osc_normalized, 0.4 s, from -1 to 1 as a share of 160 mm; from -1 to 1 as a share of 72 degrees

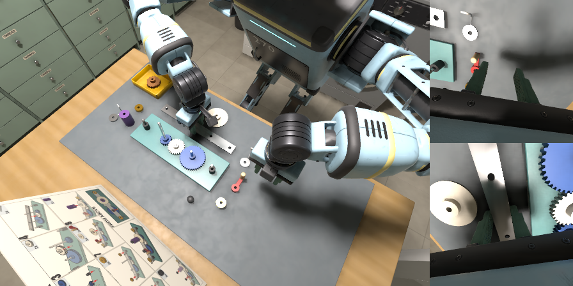R 477 -28 25, -1 0 -100, 99 16 -1, 31. L 479 256 106, 0 0 -100, -16 99 0, 46. Base. Camera 713 291 676, -32 -32 -89, -70 72 0

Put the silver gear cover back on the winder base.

[0.118, 0.020, 0.442, 0.000, 0.000, 0.000, 0.62, 0.000, 0.000, 0.000, 0.000, 0.000, 0.000, 0.17, 0.000, 0.000, 0.000]
